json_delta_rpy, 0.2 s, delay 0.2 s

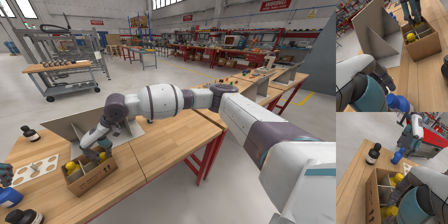R 625 22 968, 0 -1 -100, 31 95 -1, 20, tips 21 37 153, 30 77 155, 5 79 155. L 699 369 962, 0 0 -100, -48 88 0, 42, tips 21 -27 153, 30 -89 155, 6 -89 154. Base. Head -34 34. Camera 209 -50 1412, 68 -46 -57, -56 -83 0

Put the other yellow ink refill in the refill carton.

{"right": {"thumb": {"thumb_x": -1.4, "thumb_y": -13.1, "thumb_z": 3.1}, "index": {"index_x": 0.3, "index_y": 8.7, "index_z": 2.9}, "middle": {"middle_x": -0.2, "middle_y": 4.2, "middle_z": 1.4}}, "left": {"grip": 0.26, "thumb": {"thumb_x": -0.1, "thumb_y": -4.2, "thumb_z": 0.0}, "index": {"index_x": 0.0, "index_y": 4.6, "index_z": 0.0}, "middle": {"middle_x": 0.0, "middle_y": 2.0, "middle_z": 0.0}}}
